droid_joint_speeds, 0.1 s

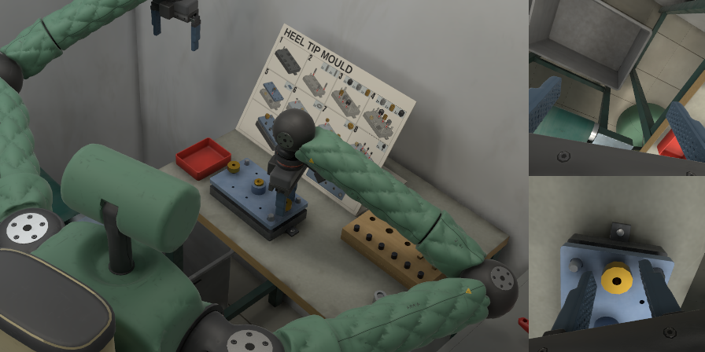R joints 83 33 -65 128 -82 110 -4, 549 -40 71, 0 1 -100, -99 -14 0, 45. L joints 95 57 -68 90 93 -115 34, 797 453 189, 0 0 -100, 0 -100 0, 110. Torso joints 450. Camera -594 -631 1283, 65 37 -66, 54 -84 6

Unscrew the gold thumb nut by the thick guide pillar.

[0.05, 0.03, -0.05, 0.01, 0.00, -0.03, 1.16, 0.59, 0.00, 0.00, 0.00, 0.00, 0.00, 0.00, 0.00, 0.00, 0.000]
